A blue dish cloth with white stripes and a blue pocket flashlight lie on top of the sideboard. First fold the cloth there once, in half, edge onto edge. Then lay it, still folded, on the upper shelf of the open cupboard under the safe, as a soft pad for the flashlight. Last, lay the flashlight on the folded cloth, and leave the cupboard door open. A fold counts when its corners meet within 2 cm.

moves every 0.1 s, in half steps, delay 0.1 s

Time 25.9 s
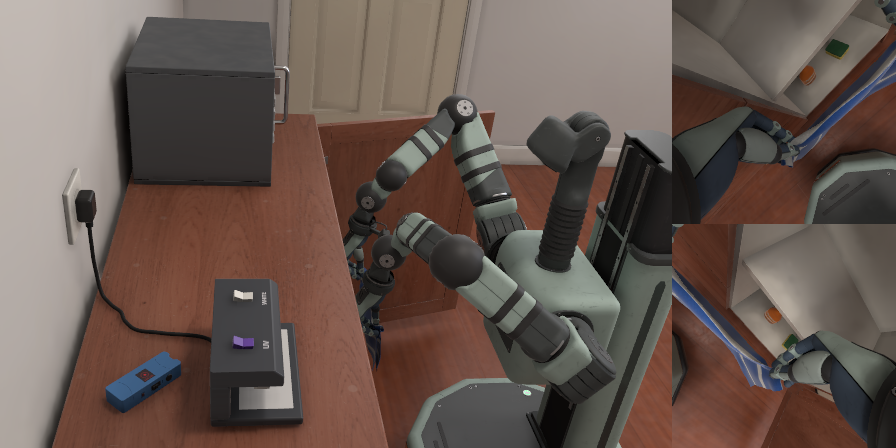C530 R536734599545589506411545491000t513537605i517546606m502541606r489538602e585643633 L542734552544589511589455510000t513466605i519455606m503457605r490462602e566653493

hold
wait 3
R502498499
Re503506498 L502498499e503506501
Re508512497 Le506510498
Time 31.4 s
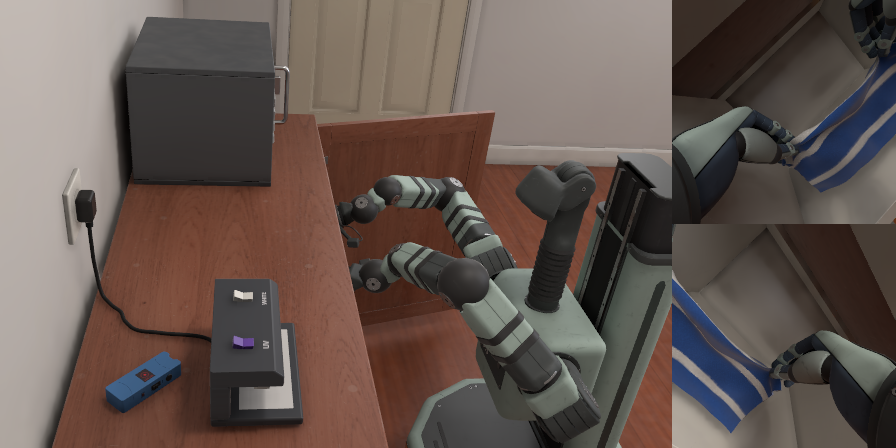C530 R493728615447585494416447492000t513536605i517546606m502541606r489538602e594710662 L498728568449584520584553494000t513465605i519454606m503456605r490462602e574672505

hold
Le489510495
Le471526481
L500498500e458538473
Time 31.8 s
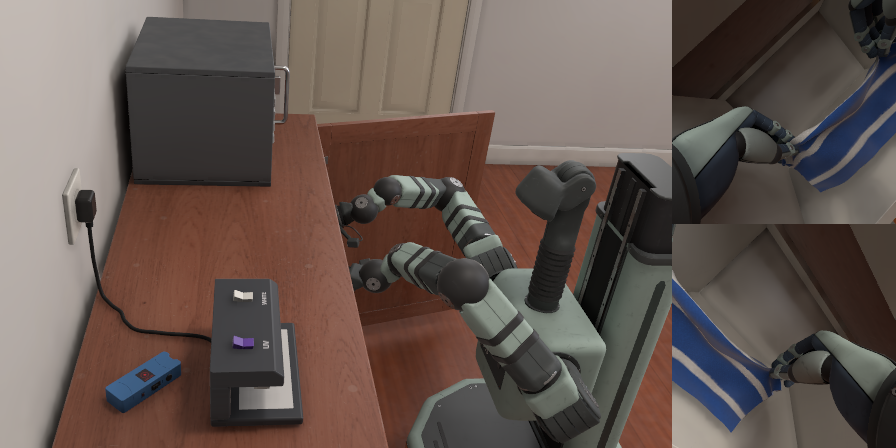C530 R493728615447585494416447492000t513536605i517546606m502541606r489538602e594710662 L498728569449584520584553494000t513465605i519454606m503456605r490462602e571674503

L500498500e456544474
Le460548476
Le462552480
Le467548483
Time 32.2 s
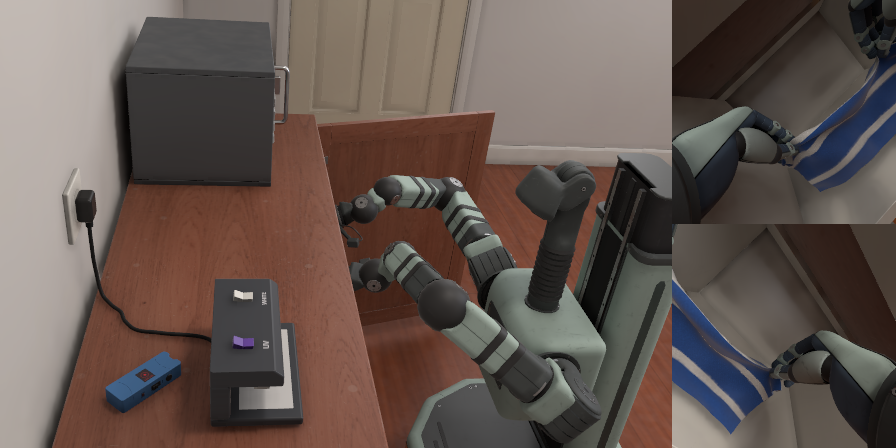C530 R493728615447585494416447492000t513536605i517546606m502541606r489538602e594710662 L498728569449584520584553494000t513465605i519454606m503456605r490462602e565681498

hold
hold
hold
hold
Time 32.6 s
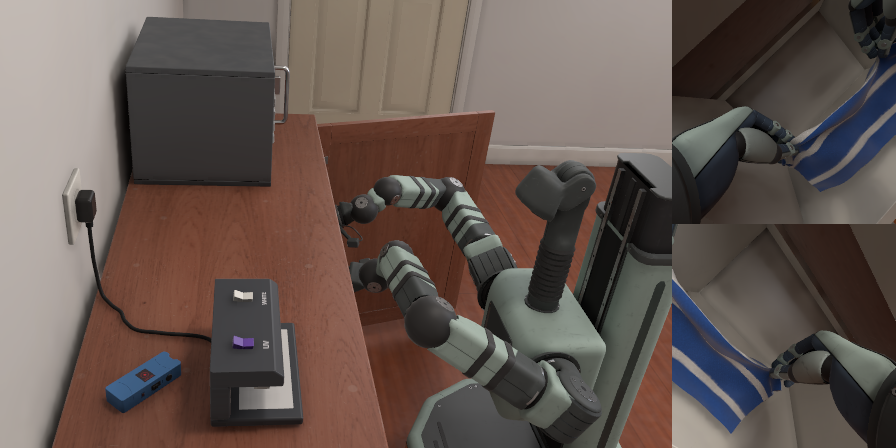C530 R493728615447585494416447492000t513536605i517546606m502541606r489538602e594710662 L498728569449584519584553494000t513465605i519454606m503456605r490462602e561687496

hold
R487500499499500506500 L488498496499496506500
R471500496498498511500 L472498495497492509500
R447502490497498517500 L447502492492488517500e496520527
R431500486497498524500 L428502490492484524500
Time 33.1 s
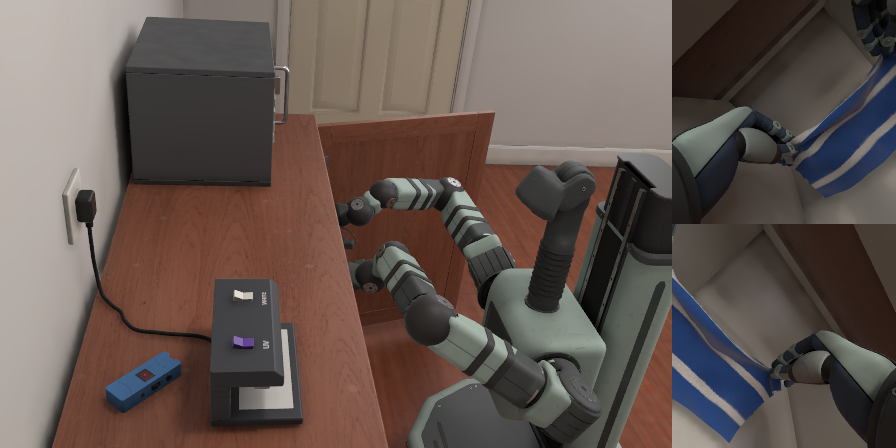C530 R488728615443582493419442492000t513536605i517546606m502541606r489538602e593710661 L494728568444581516582557496000t513465605i519454606m503456605r490462602e561687498

R419502487497498528500 L419504487490482528500
R422504488496498527500 L422502488490482528500
R436510487497500524500 L436510490492486524500e492542539
R456520491498500518500 L457520493493490519500e492544527
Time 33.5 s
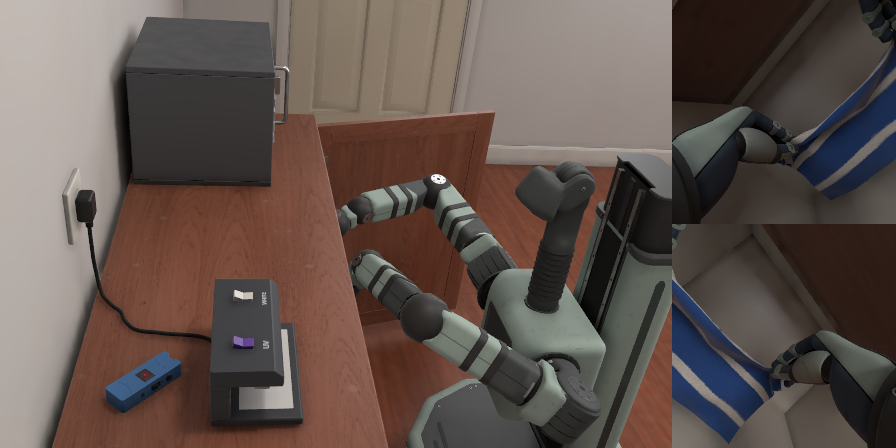C530 R471729612429570490430429493000t513536605i517546606m502541606r489538602e584706658 L476729565428570502570572501000t513465605i519454606m503456605r490462602e560693507

R485534496498498508500 L487536495496496508500
R512544499499500498500 L513546501498502497500
R527546501501500487500 L527546501501504487500
R530542502503500479500 L532542500502504477500
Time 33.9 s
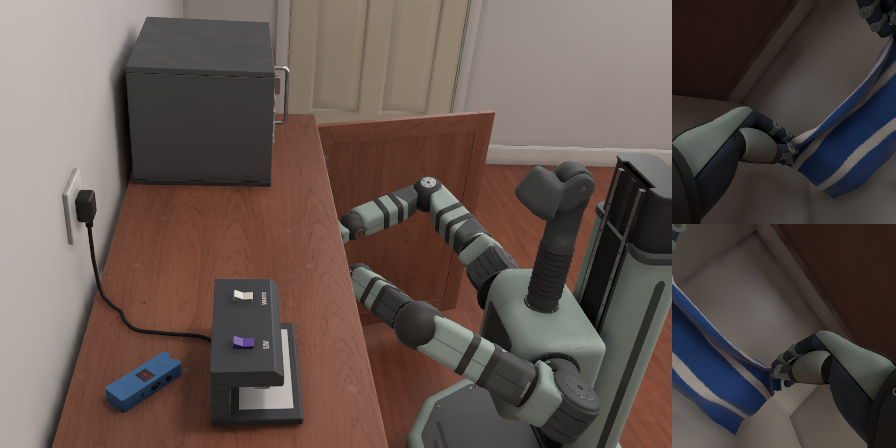C530 R470738611429569490431428493000t513536605i517546606m502541606r489538602e581708656 L475739565428569499569572500000t513465605i519454606m503456605r490462602e558700509

R533536502503500472500 L533536502500504471500
R533532502504500466500 L533532502499504467500
R533530502503500464500 L533532502500506464500
R533530502504500466500 L536532503500506464500
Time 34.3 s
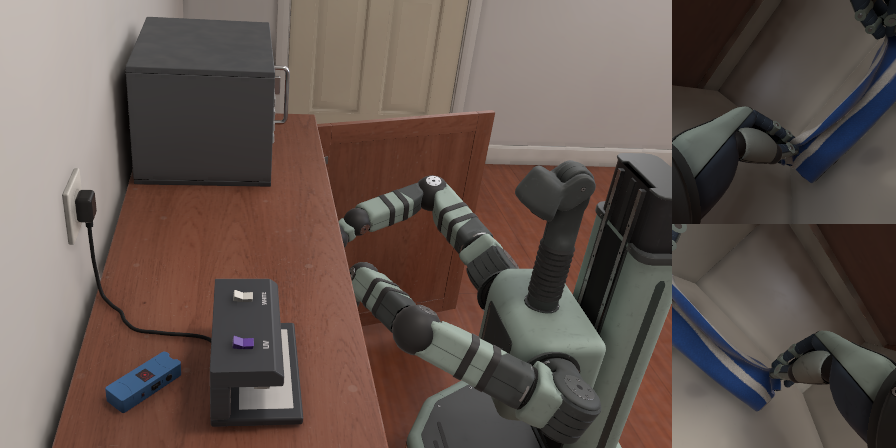C530 R476746612444582491418443492000t513537605i517546606m502541606r489538602e583707657 L481746565443582501582557498000t513465605i519454606m503456605r490462602e558700507

R537530504504500466500 L537530504499506467500
R539530505505500468500 L538530503500504468500
R542530505504500471500 L543530503500504471500
R544528504504500473500 L544528504499506474500
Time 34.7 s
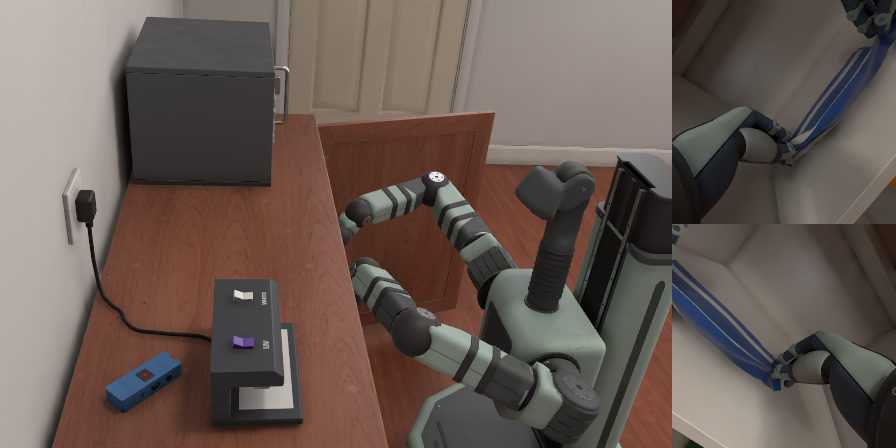C530 R485753613465593493407464491000t513537605i517546606m502541606r489538602e583704656 L490753566465594503593535494000t513465605i519454606m503456605r490462602e557701506

R536520503501500480500 L534520504499504481500
R523512502501500487500 L523512502499502488500
R511506502 L513506501498502494500
R504500499
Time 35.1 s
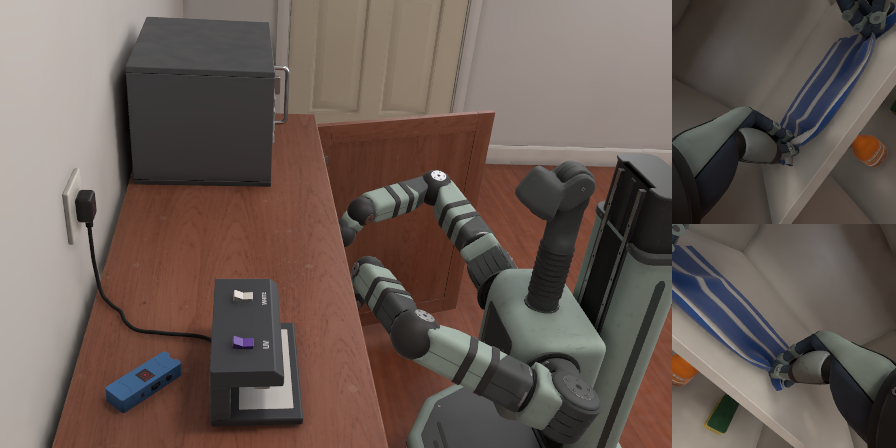C530 R491758614477597494403477490000t513537605i517546606m502541606r489538602e584703656 L497758567477597503597523491000t513465605i519454606m503456605r490462602e557702505

R502498499502500499500
L502498499
hold
Lt501485494i498511496
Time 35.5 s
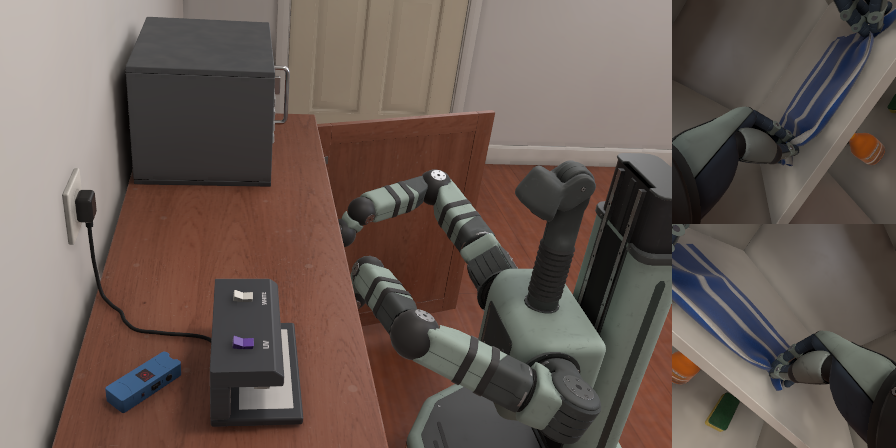C530 R492758614478597495403477490000t513537605i517546606m502541606r489538602e584703656 L497758567477597502597523491000t513465605i519454606m503456605r490462602e557702505

Rt500508497i500496499m501500499r499505501 Lt500492497i499505498m500499499r499494501
Rt499493500i500506500m500510500r499512501 Lt500506499i499494499m500490500r499486501
Rt500485499i500513500m500520501r499520500 Lt500516500i499486500m500489500r499480501
Rt499480499i500514499m501517499r500515500 Lt500519500i499484500m500486500r500486500
Rt499485499m501512499r501508499 Lt500514500i500489499m500490500r501493499
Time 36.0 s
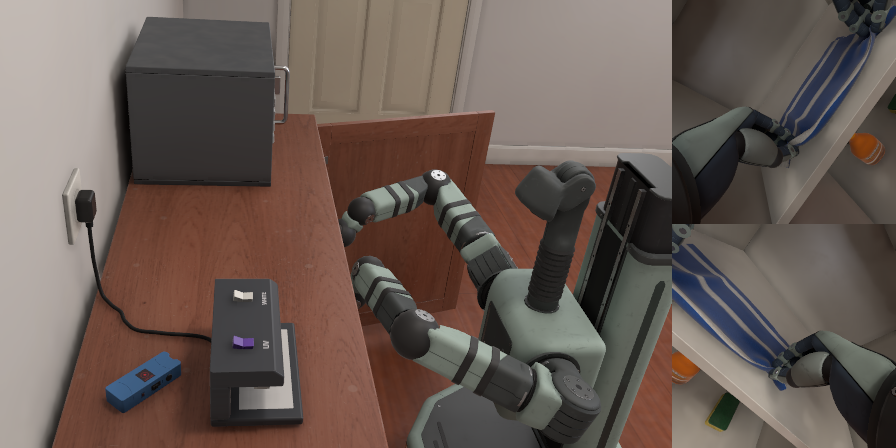C530 R491758614478597495403477490012t513529605i517554606m503554607r488553603e584703656 L497758567477597502597523491014t513473605i518446606m503447605r489447603e557701505

Ri500504500m501504499r501506499 Lt500506500i500496499m500494500r501494499
Rt500498500 Li500500499
hold
Lr500499500
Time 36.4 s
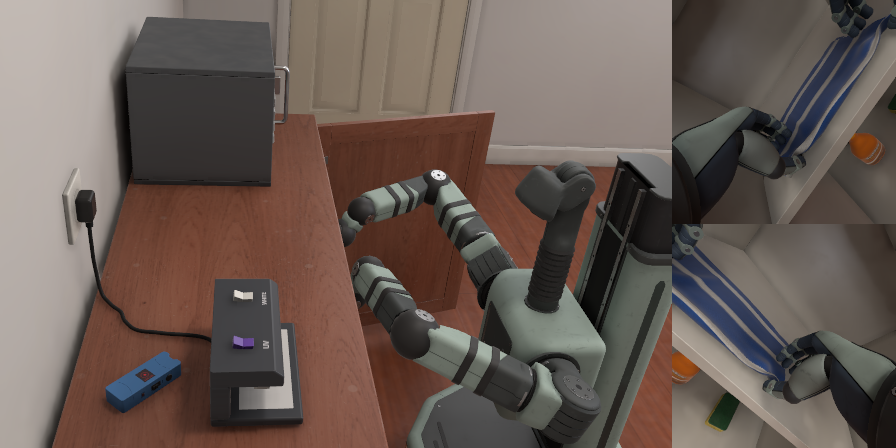C530 R491758614478597495403477490030t512518604i518561605m504561605r489560602e584703656 L497758567477597502597523491031t513482605i518439605m503439605r490440602e557701505

L502496499
R504490499 L504492499
R507482500 L507484500
R514470500 L514470500
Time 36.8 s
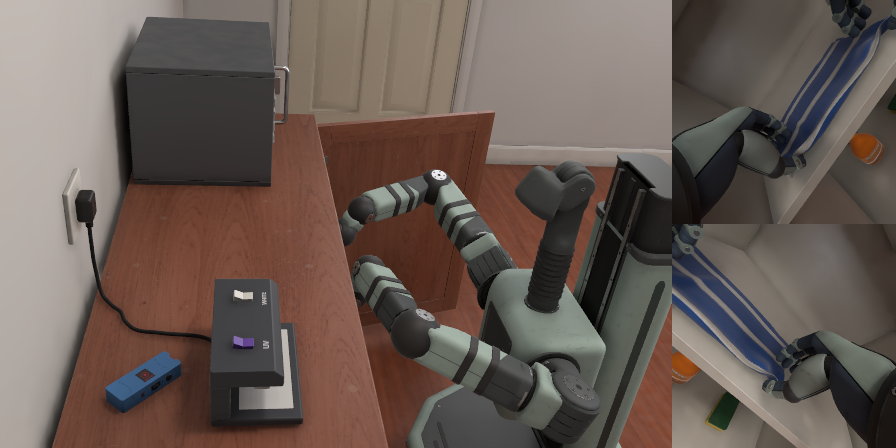C530 R492757614478597495403477490030t513518605i517561606m504561605r489561602e584702656 L497757567477597502597523491031t513482605i517439605m503439605r490439602e557701505

R522460500501500497500 L521458498499500498500
R536458500503502491500 L537452497501504497500e514456493
R552464499508502483500 L554454495502506499500e520440484
R565470497510502476500e504474492 L569456492503508498500e526430478
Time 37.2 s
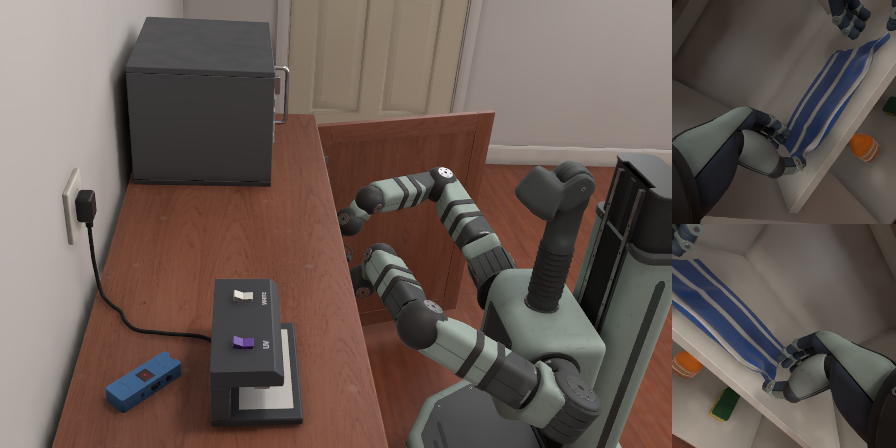C530 R498750614482598496402482491030t513518605i517561606m504561605r489561602e586701657 L503749567478598503597522489031t513482605i517439605m503439605r490439602e559695504

R574476496512504471500 L579460488503508498500e534426475
R577482496512504468500 L580464483504508495500e540426470
R572484495509504467500 L574466477506506494500e543432467
R564484495508504466500 L563466465504504492500e537444458
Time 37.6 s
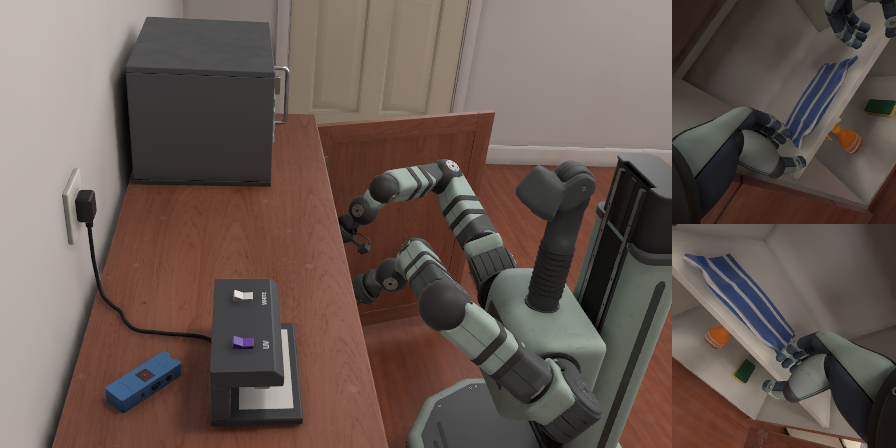C530 R514745614503600504400503492030t513518605i517561606m504561605r489561602e588694655 L519740565481598507597520484031t513482605i517439605m503439605r490439602e566679499

R559484494508504466500 L556468455504502492500e530458448
R553486493507502467500e495456472 L550470449506498491500e533462444
R552488491507502467500e499452469 L548470446505498489500e535464441
R549486494506502469500e500452468 L546470450505498489500
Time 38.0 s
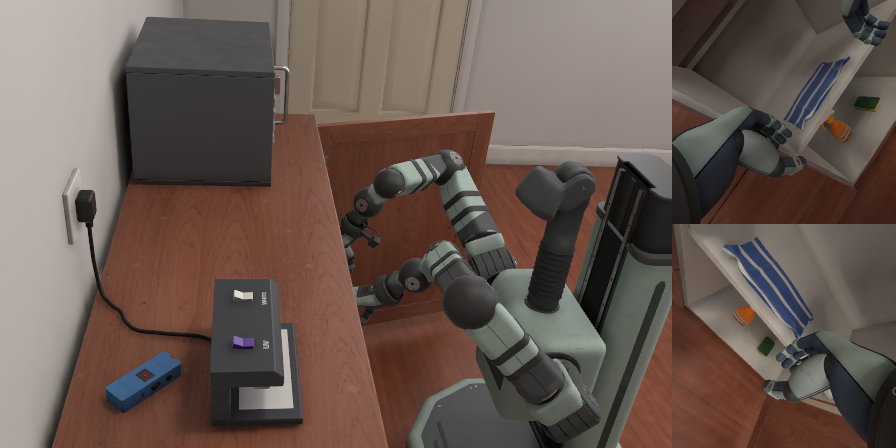C530 R528742612530595509405531496030t513518605i517561606m504561605r489561602e587683649 L532733554487598512598515485031t513482605i517439605m503439605r490439602e575667484

R544488494504502471500e503456469 L542474455504498492500
R533492495503502479500e502468474 L530482465503498493500
R519496497501502487500e502478482 L519488478
R509498499501500494500e501490490 L508494490501500497500
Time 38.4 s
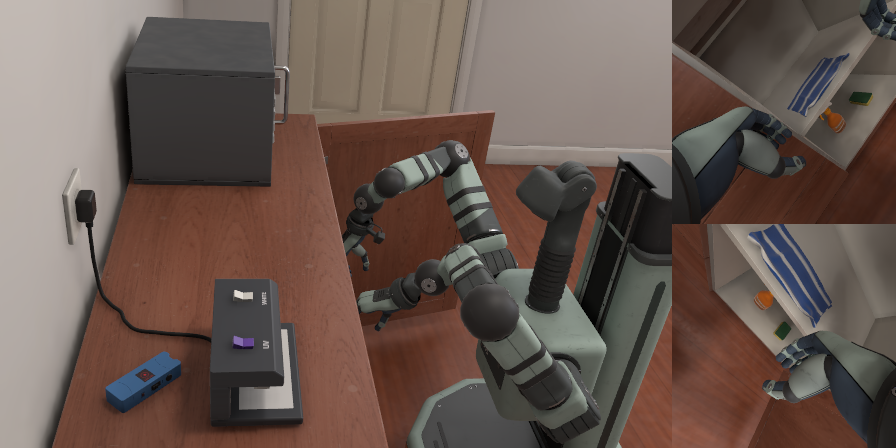C530 R536740611544589511411545498030t513518605i517561606m504561605r489561602e588677644 L539729547492599514598510486031t513482605i517439605m503439605r490439602e579665476

hold
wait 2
L502500499
hold
R502494499 L502496499
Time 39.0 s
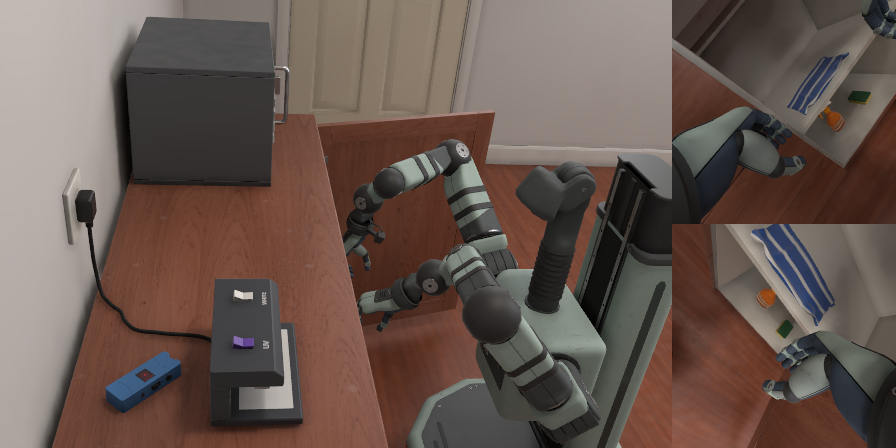C530 R536740612546588511411546498030t513518605i517561606m504561605r489561602e588675643 L539729546492599514599510486031t513482605i517439605m503439605r490439602e579665475

R502488499e497490499 L502490499e499490503
R502482499e497482499 L502482499e498480501
R502476499e497474499 L502476499e498474501
R503470501e497470499 L502470499e498470501
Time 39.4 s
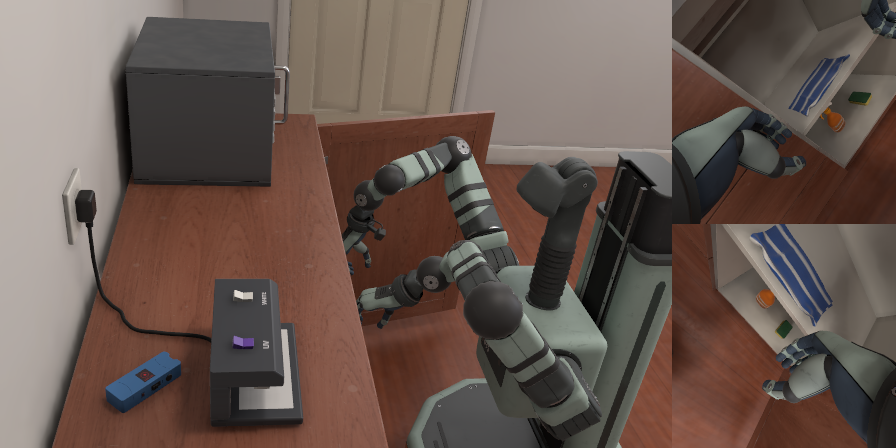C530 R536737611546588511411546498030t513518605i517561606m504561605r489561602e588673643 L539726546492599514599510486031t513482605i517439605m503439605r490439602e579662475

R502462499e497464499 L502462499e498464501
R502456499e499458498 L502456499e498460501
R500450500e499454498 L502452499e500456500
R500446500e499452496 L502446499e503454501
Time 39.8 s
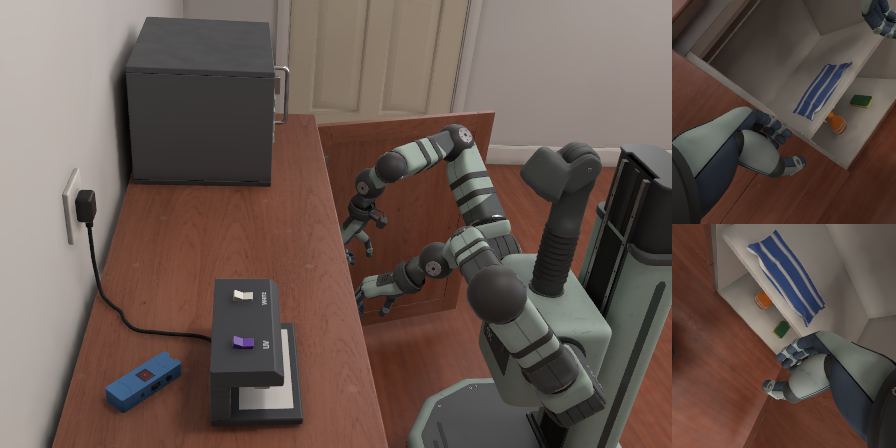C530 R536729612546588511411546498030t513518605i517561606m504561605r489561602e588666643 L539718546492599514599510486031t513482605i517439605m503439605r490439602e579655475

R502446499e499452496 L502446499e503454501
R502450499e499456498 L502450499e500456500
R502456499e497456499 L500456500e498458501
R502456499e499456498 L502456499e500458500
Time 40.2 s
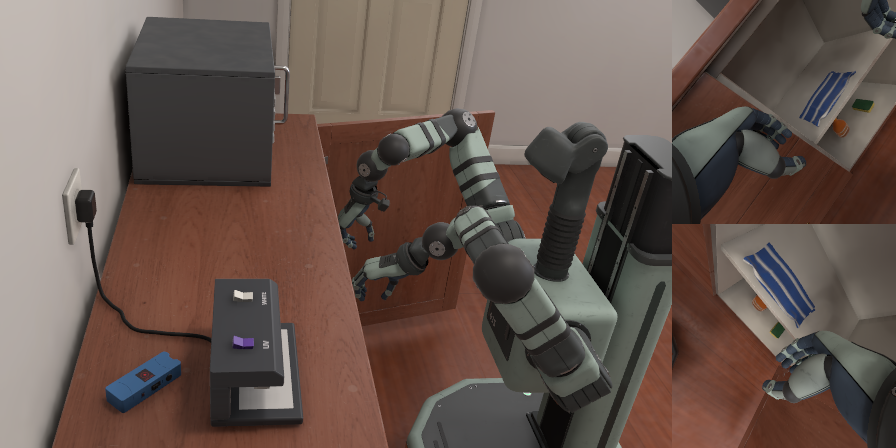C530 R536717612546588511411546498030t513518605i517561606m504561605r489561602e588653643 L539706546492599514599510486031t513482605i517439605m503439605r490439602e580642475

R502456499e499458498 L502458499e498460501
R502456499e497460499 L502458499e500460500
R502460499e497460499 L502460499e498460501
R502458499e499458498 L502458499e498460501
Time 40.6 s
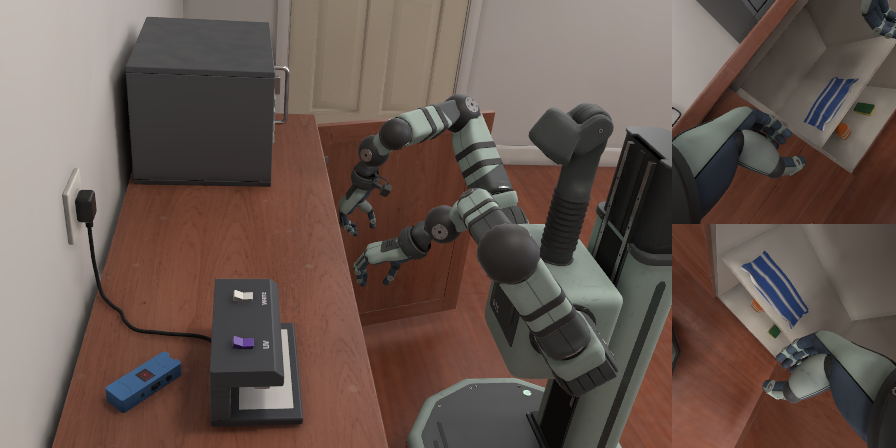C530 R536708612546588511411546498030t513518605i517561606m504561605r489561602e588644643 L539697546492599514599510486031t513482605i517439605m503439605r490439602e580633475

R502456499e497458499 L502458499e498460501
R502454499e497458499 L502456499e500458500
R502456499e497458499 L502456499e498458501
R502458499e497458499 L502458499e498458501
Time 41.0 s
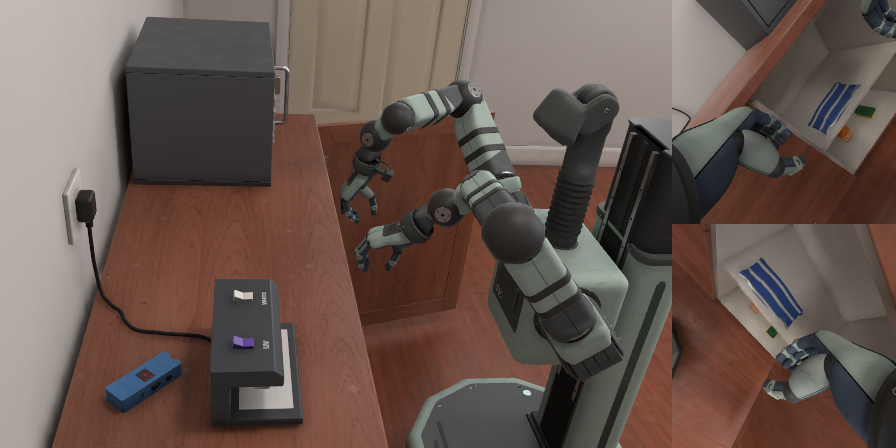C530 R536700612546588511411546498030t513518605i517561606m504561605r489561602e588637643 L539689546492599514599510486031t513482605i517439605m503439605r490439602e580627475

R502456499e499456498 L502456499e498458501
R502456499e499456498 L502456499e498458501
R502454499e499456498 L502454499e500458500
R502456499e497458499 L502456496e500460500
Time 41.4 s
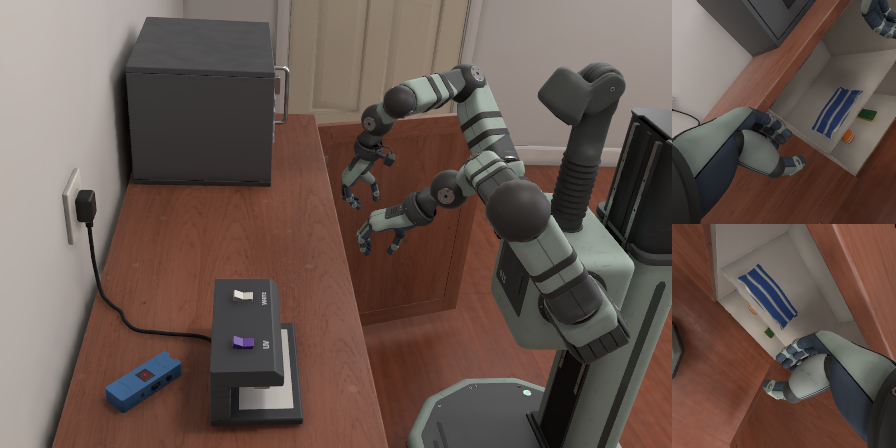C530 R536691612546588511411546498030t513518605i517561606m504561605r489561602e589628643 L539680546492599514599510486031t513482605i517439605m503439605r490439602e580617475

R502458499e497460499 L501458497e497460499
R502456499e497458499 L502456499e498458501
R502458499e497458499 L502458499e498458501
R503454498e499456498 L503456498e498458501
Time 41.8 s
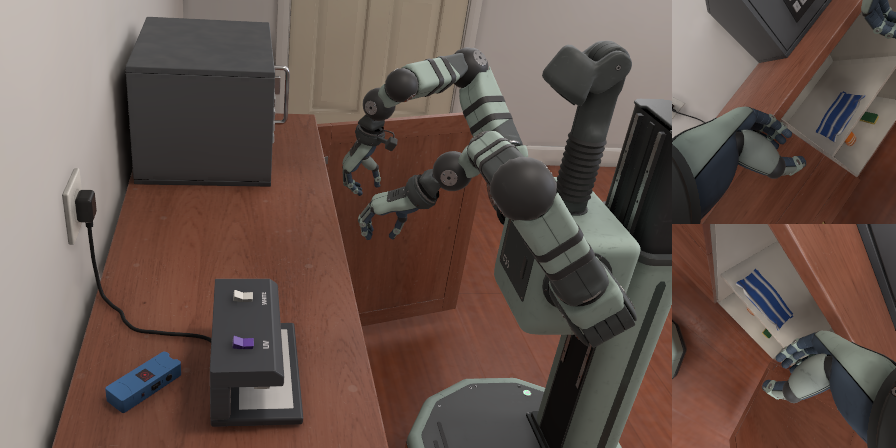C530 R536682612546588511411546498030t513518605i517561606m504561605r489561602e588619643 L539671546492599514599510486031t513482605i517439605m503439605r490439602e580608475

R503454498e498456497 L503454498e498458501
R502456499e497458499 L502456499e498458501
R502458499e497458499 L502458499e498458501
R502456499e497456499 L502458499e498458501
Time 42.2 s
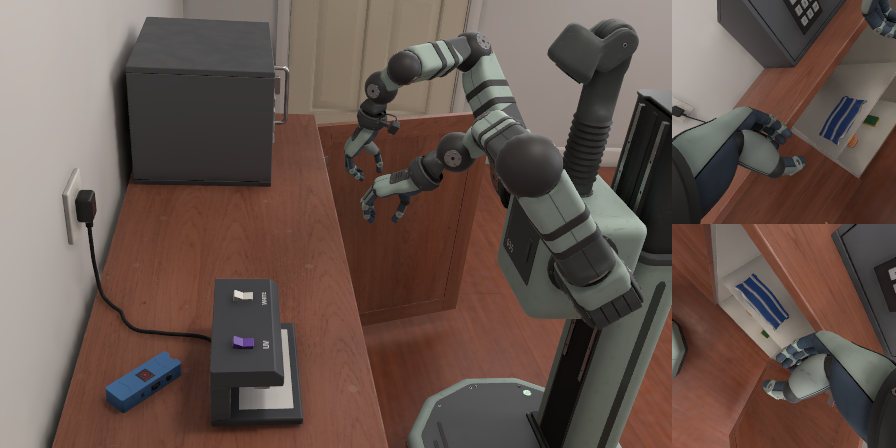C530 R536672612546588511411546498030t513518605i517561606m504561605r489561602e588610643 L539661546492599514599510486031t513482605i517439605m503439605r490439602e580599475

R502454499e498456497 L502454499e498458501
R502454499e498456497 L502456499e498458501
R502454499e499456498 L502456499e498458501
R503456498e497458499 L503456498e498458501
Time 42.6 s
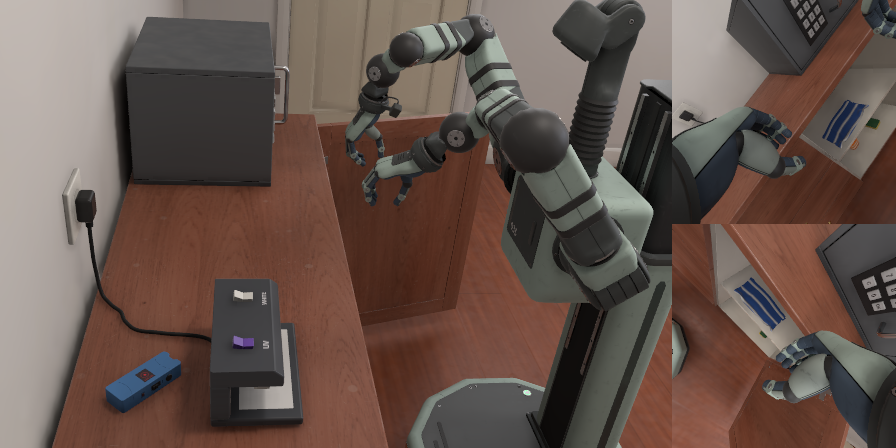C530 R536662612546588511411546498030t513518605i517561606m504561605r489561602e589598643 L539651546492599514599510486031t513482605i517439605m503439605r490439602e580587475

R503456498e497458499 L503454498e500458500
R502456499e496456498 L502456499e500458500
R502458499e496458498 L502458499e498460501
R502456499e497458499 L502458499e498460501
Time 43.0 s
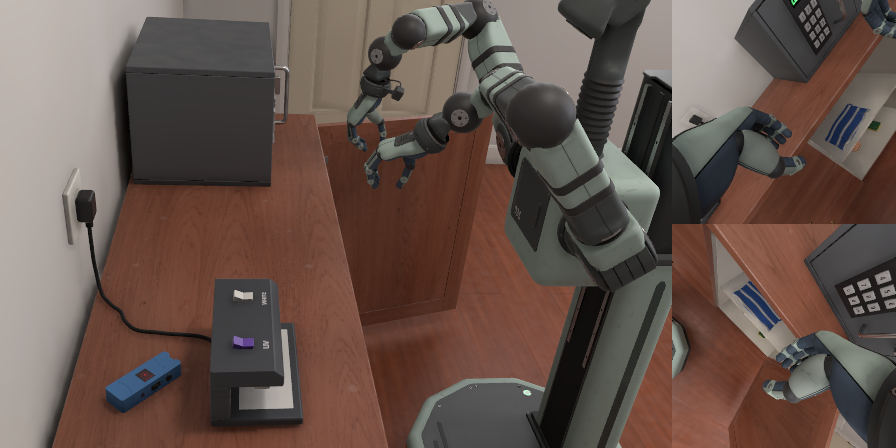C530 R536654612546588511411546498030t513518605i517561606m504561605r489561602e588591643 L539643546492599514599510486031t513482605i517439605m503439605r490439602e580580475

R502460499e497460499 L503460498e498460501
R503464498e496462501 L503464498e497462502
R503470498e494466502 L502470499e492466503
R502478499e496474501 L502478499e494476502
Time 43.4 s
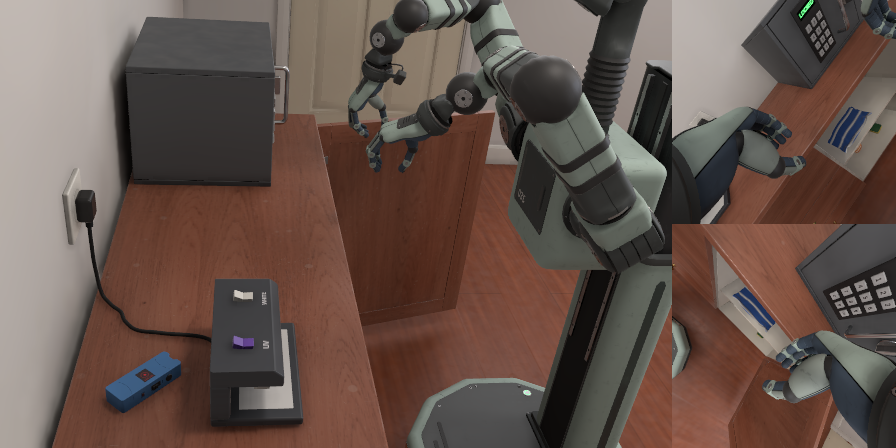C530 R536646612546588511411546498030t513518605i517561606m504561605r489561602e588583643 L539635546492599514599510486031t513482605i517439605m503439605r490439602e580572475

R502486499e497484499 L502486499e498486501
R502492499
hold
hold
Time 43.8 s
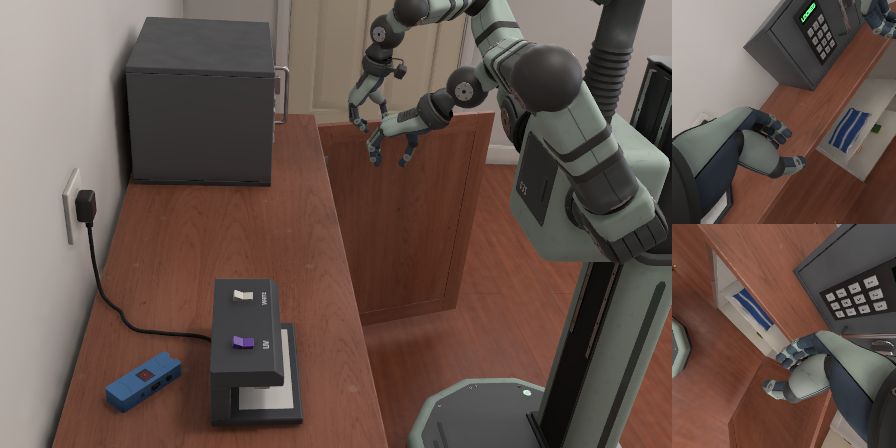C530 R536644612546588511411546498030t513518605i517561606m504561605r489561602e588579643 L539633546492599514599510486031t513482605i517439605m503439605r490439602e579568475

R503496498
hold
Li500499500m500499500r500499500
L493498493500498500500t500504500i500496500m500496500r500496500
L478500486497496499500t500507500i500492500m500492500r500492500
L454506471496494498500t500509500i500491500m500491500r500491500
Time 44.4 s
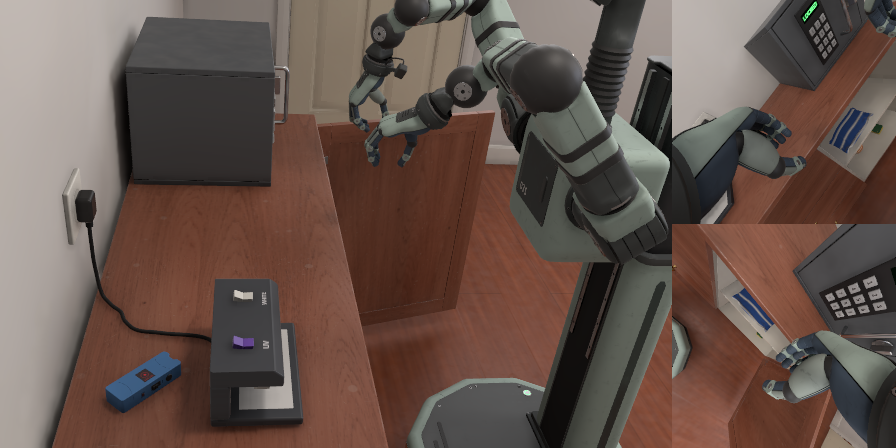C530 R536644612546588511411546498030t513518605i517561606m504561605r489561602e588579643 L538633545492599514599510487035t513484605i518437605m503437605r490437602e579568475

L431510458493492497500m500494500
L414512447493492497500
L408512446491490497500
L405512445491490497500e471528500
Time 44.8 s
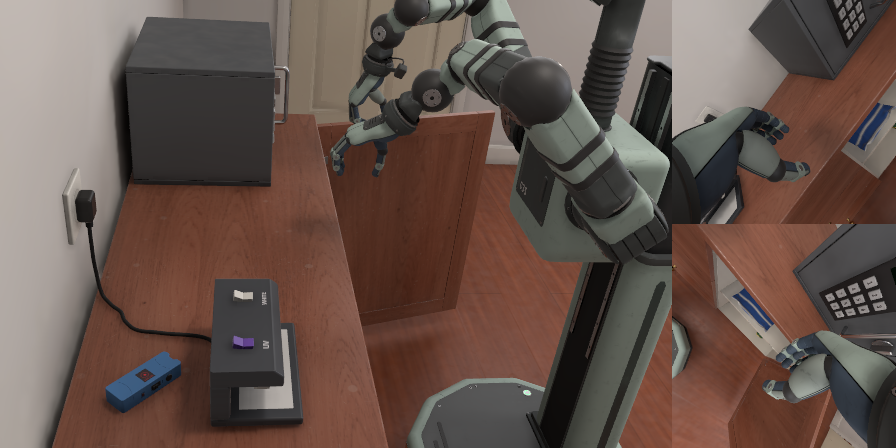C530 R536644612546588511411546498030t513518605i517561606m504561605r489561602e588579643 L519636535495600508600506493050t513492605i518429605m503430605r490429602e575573472

L405514445491490497500e467530505
L408514442492488498500e471528507
L412514437493488500500
L419514429496490501500
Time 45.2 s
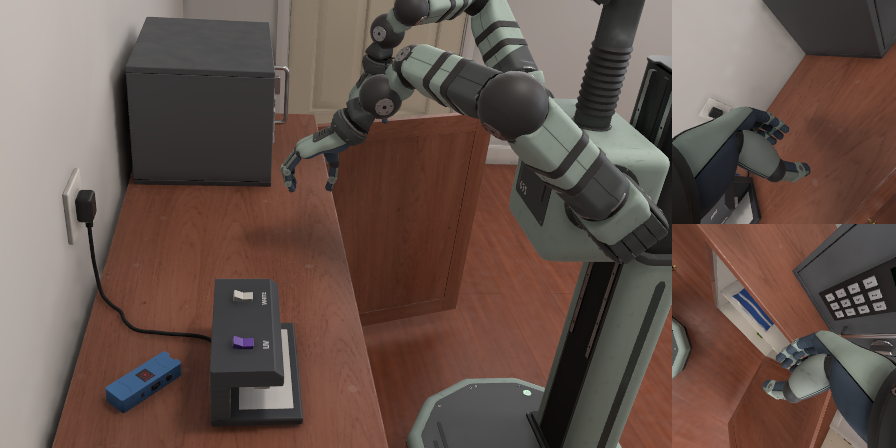C530 R536644612546588511411546498030t513518605i517561606m504561605r489561602e588579643 L499639522497600501600503501050t513492605i518429605m503430605r490429602e569578473

L423516422498490501500
L429516415499488503500
L429516413501488504500
L429516413501488504500
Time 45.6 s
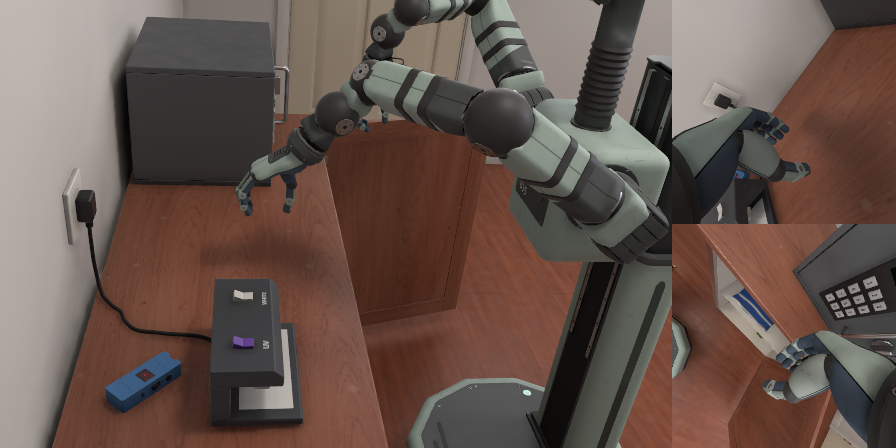C530 R536644612546588511411546498030t513518605i517561606m504561605r489561602e588579643 L482643505496600500599504509050t513492605i518429605m503430605r490429602e565584471

L431516416499490503500
L433516418499490503500
L431516416501488504500
L436516413501490504500
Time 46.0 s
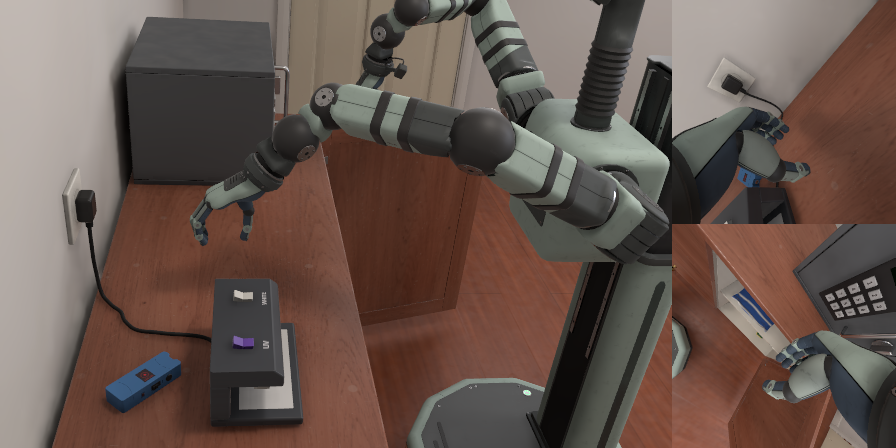C530 R536644612546588511411546498030t513518605i517561606m504561605r489561602e588579643 L469646489495600499599505516050t513492605i518429605m503430605r490429602e561590472

L445518411499492503500
L463516412
L478514414e481558511
L487512410499500503500e484556498
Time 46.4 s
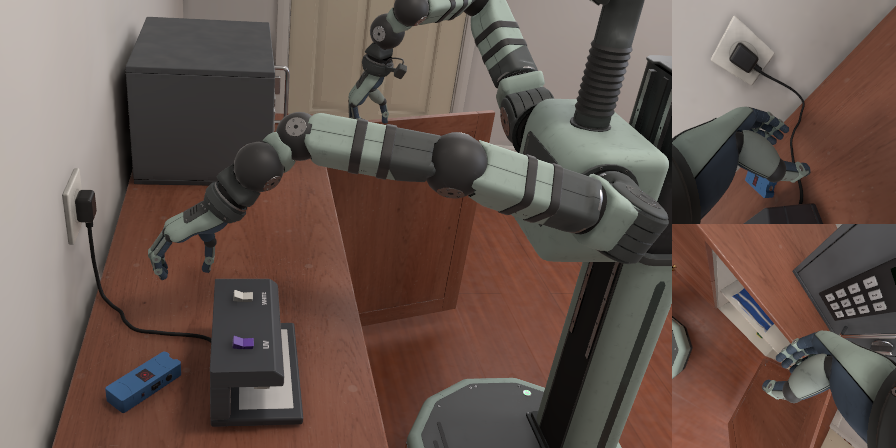C530 R536644612546588511411546498030t513518605i517561606m504561605r489561602e588579643 L458650471494600499598506521050t513492605i518429605m503430605r490429602e555602477

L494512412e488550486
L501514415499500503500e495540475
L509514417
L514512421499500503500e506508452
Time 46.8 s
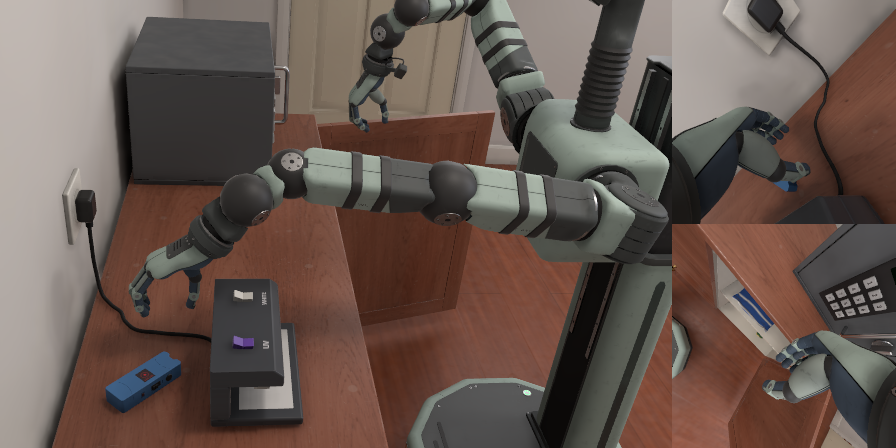C530 R536644612546588511411546498030t513518605i517561606m504561605r489561602e588579643 L456653452493600498598507520050t513492605i518429605m503430605r490429602e553611474

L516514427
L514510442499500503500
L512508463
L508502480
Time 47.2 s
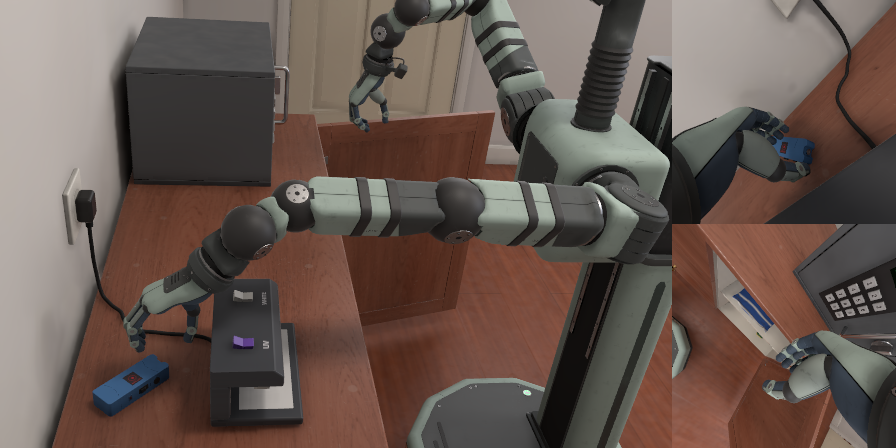C530 R536643611546588511411546498030t513518605i517561606m504561605r489561602e588579643 L458656438492600498598508520050t513492605i518429605m503430605r490429602e555613466

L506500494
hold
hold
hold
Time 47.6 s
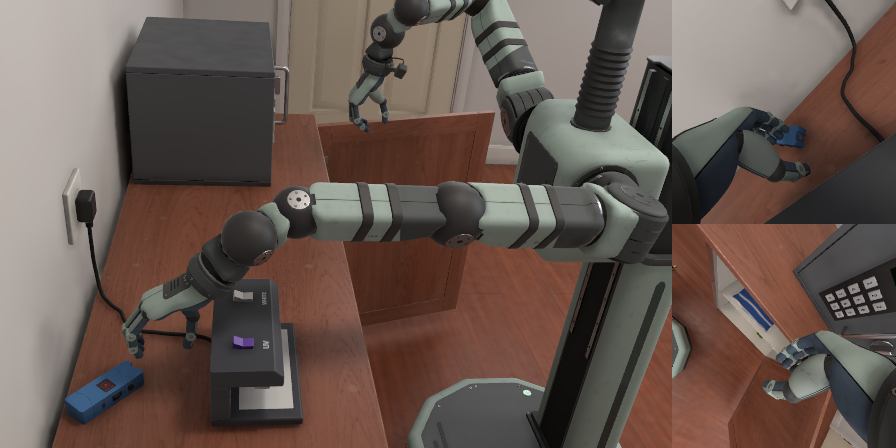C530 R536643612546588511411546498030t513518605i517561606m504561605r489561602e588579643 L458656437492600498598509520050t513492605i518429605m503430605r490429602e555614464

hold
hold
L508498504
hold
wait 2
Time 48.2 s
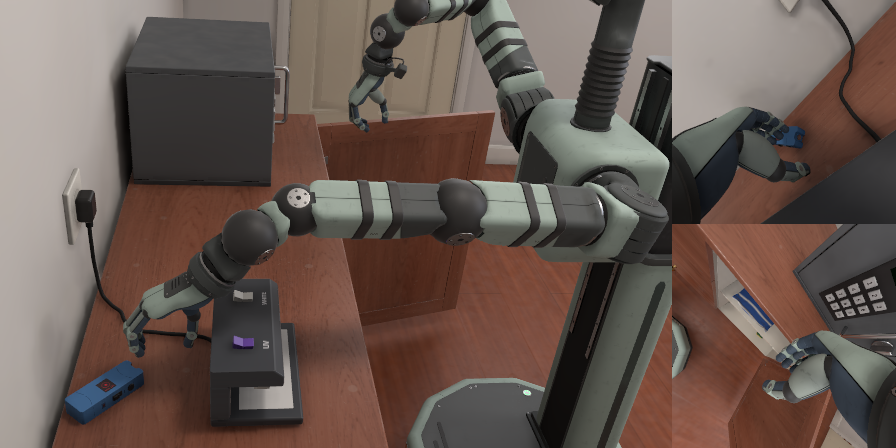C530 R536643612546588511411546498030t513518605i517561606m504561605r489561602e588579643 L458656437491600498598509520050t513492605i518429605m503430605r490429602e555613464

L504504495501502502500
L503510491501504504500t500504500i500497500m500497500r500497500
L504514488500504507500t500507500i500493500m500493500r500493500
L504512488501504509500t500510500i500490500m500490500r500490500
